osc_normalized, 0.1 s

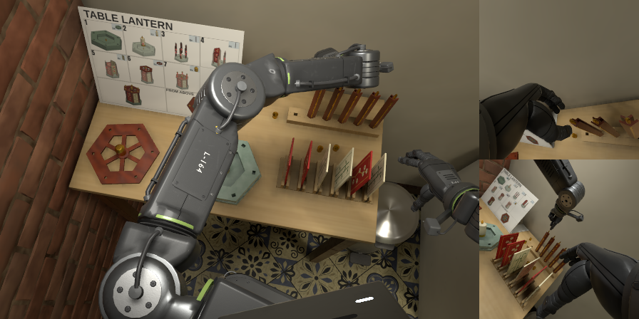R 464 -113 309, 3 18 -98, 84 53 12, 81, tips 13 -10 103, 18 89 104, 3 90 105, -11 90 102, -24 88 86. L 669 128 241, 0 0 -100, -69 -73 0, 30, tips 13 -18 104, 20 -61 106, 5 -61 106, -8 -34 55, -18 -33 50. Base. Camera 117 97 1063, 31 15 -94, 42 -91 0

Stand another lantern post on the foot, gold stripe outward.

[0.000, 0.000, 0.000, 0.000, 0.000, 0.000, -1.00, 0.000, 0.000, 0.000, 0.000, 0.000, 0.000, 0.000, 0.000, 0.000, 0.000, 0.000, 0.000, 0.000, 0.000, 0.000, 0.000, 0.000, -0.037, 0.000, 0.000, 0.000, 0.26, 0.000, 0.000, 0.000, 0.000, 0.000, 0.000, 0.000, 0.000, 0.000, 0.000, 0.000, 0.000, 0.000, 0.000, 0.000, 0.000, 0.000, 0.000]
